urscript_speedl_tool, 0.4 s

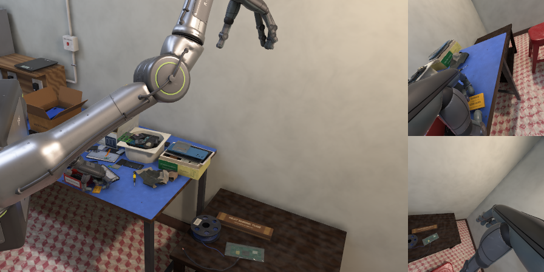R 126 236 982, 0 100 0, 95 0 32, 114, tips 18 -13 147, 25 124 148, 5 125 149, -15 125 145, -33 123 122. L -434 1057 1330, 3 100 1, -96 3 -27, 27, tips 19 -25 127, 19 -87 129, 8 -52 89, -12 -48 78, -26 -46 71. Camera 1054, 3 48 88, 100 -7 0

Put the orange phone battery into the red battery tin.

speedl(in_tool([0.000, 0.000, 0.000, 0.00, 0.00, 0.00]), a=5) # right
rq_move(0) # right
set_thumb([0.000, 0.000, 0.000]) # right
set_index([0.000, 0.000, 0.000]) # right
set_middle([0.000, 0.000, 0.000]) # right
set_ring([0.000, 0.000, 0.000]) # right
set_little([0.000, 0.000, 0.000]) # right
speedl(in_tool([0.000, 0.000, -0.001, 0.00, 0.00, 0.00]), a=5) # left
rq_move(210) # left
set_thumb([0.002, -0.009, -0.001]) # left
set_index([0.004, 0.012, 0.000]) # left
set_middle([0.000, 0.000, 0.000]) # left
set_ring([0.000, 0.000, 0.000]) # left
set_little([0.000, 0.000, 0.000]) # left
